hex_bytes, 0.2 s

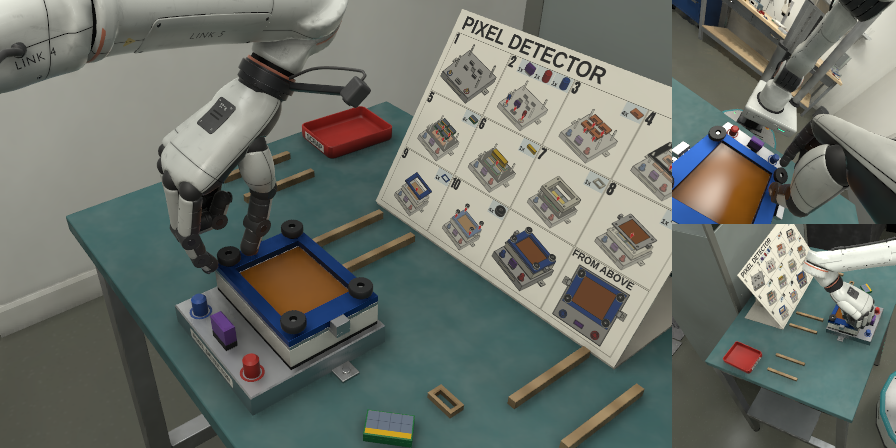R -135 518 660, 0 100 0, -81 0 -59, 16, tips 21 40 176, 21 93 178, 9 61 105, -14 57 93, -30 56 85. Base. Camera 611, -1 59 81, 100 2 0

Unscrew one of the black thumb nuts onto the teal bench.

800800800800800800EB08088287FF8027E7803800800800800800800800800800800800800
